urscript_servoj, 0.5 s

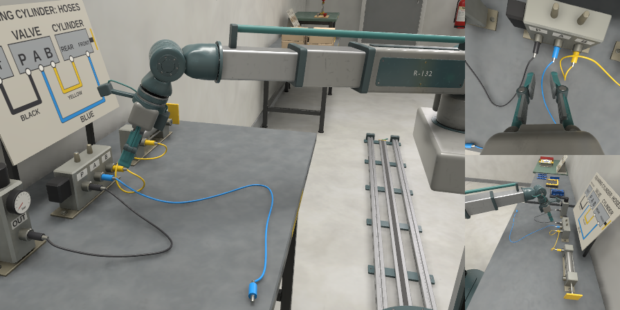R joints -27 94 125 139 -5 -69 12, 787 353 124, 41 11 -91, 27 -96 0, 28. Torso joints 639. Camera 347 1111 490, 24 -89 -39, -97 -26 0
servoj([-0.4715, 1.6411, 0.125, 0.139, -0.0952, -1.2124, 0.2146])
rq_move(181)
set_torso([0.639])

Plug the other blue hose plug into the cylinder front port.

servoj([-0.5392, 1.6370, 0.098, 0.112, 0.0622, -1.2068, -0.1409])
